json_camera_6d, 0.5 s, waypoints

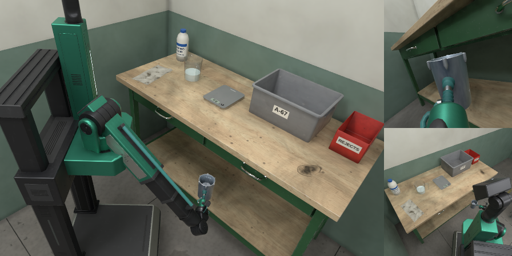R 65 325 1492, 16 -76 63, 99 14 -8, 0. Camera 1848, 6 -78 -62
{"arm": {"position": [0.065, 0.325, 1.492], "rotation": [0.035, -0.637, -0.770, 0.987, 0.145, -0.075], "gripper": 0.000}}

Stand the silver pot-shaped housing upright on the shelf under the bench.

{"arm": {"position": [0.175, 0.411, 1.609], "rotation": [0.021, -0.635, -0.772, 0.972, 0.194, -0.133], "gripper": 0.000}}
